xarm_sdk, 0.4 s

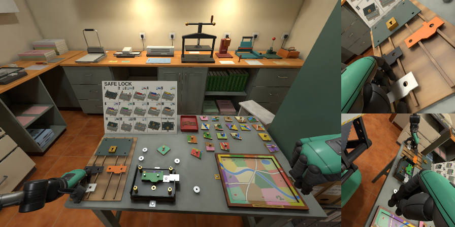R 296 -260 1082, 0 0 -100, -2 100 0, 0, tips 15 59 118, 24 48 125, 5 40 120, -10 42 60, -21 41 54. L 351 383 807, 1 0 -100, -99 -12 -1, 27, tips 16 -18 107, 16 -76 108, 6 -43 74, -10 -41 66, -21 -39 60. Base. Head 6 34. Camera 111 10 1396, 80 9 -60, 11 -99 -1
right.set_servo_cartesian([296.2, -260.2, 1082.1, -179.8, 0.2, -178.6])
right.set_gripper_position(0)
right.move_thumb(14.7, 59.3, 117.8)
right.move_index(24.0, 47.6, 124.7)
right.move_middle(5.1, 39.6, 119.8)
right.move_ring(-9.8, 41.5, 59.9)
right.move_little(-20.9, 41.0, 53.9)
left.set_servo_cartesian([351.3, 383.4, 807.2, -179.4, -0.3, -83.4])
left.set_gripper_position(238)
left.move_thumb(16.3, -17.7, 106.5)
left.move_index(16.3, -76.1, 107.8)
left.move_middle(6.4, -43.2, 74.4)
left.move_ring(-9.6, -40.6, 66.4)
left.move_little(-21.2, -39.2, 59.8)
base.move(0.0, 0.0, 0.0)
head.move(6.3, 33.9)

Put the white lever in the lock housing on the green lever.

right.move_thumb(15.9, 54.9, 119.9)
right.move_index(22.0, 43.5, 122.9)
right.move_middle(6.0, 44.7, 122.9)
right.move_ring(-9.9, 41.5, 60.0)
right.move_little(-21.1, 41.0, 53.5)
left.set_servo_cartesian([352.3, 383.5, 805.9, -179.4, -0.2, -83.4])
left.set_gripper_position(174)
left.move_thumb(16.3, -22.7, 106.5)
left.move_index(16.9, -70.7, 107.8)
left.move_middle(6.4, -43.3, 74.5)
left.move_ring(-9.6, -40.6, 66.5)
left.move_little(-20.9, -39.3, 58.9)
base.move(-0.1, 0.0, 0.0)
